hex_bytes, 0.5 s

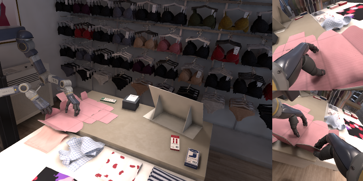R -583 771 1213, 16 95 26, 86 0 -51, 2, tips 15 36 124, 24 52 125, 6 54 125, -10 40 66, -22 39 60. L -444 801 1266, -13 93 -36, -90 4 43, 78, tips 15 0 124, 24 -93 126, 7 -94 125, -10 -40 66, -22 -39 60. Base. Camera 820, 3 41 91, 100 -7 0

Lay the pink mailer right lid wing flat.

800800800800800800FFF8309567587C775D7AB7F276879F8008007D98088037DB80080080080080080057B8008008008008008007F480D7FF800800800800800800800800800
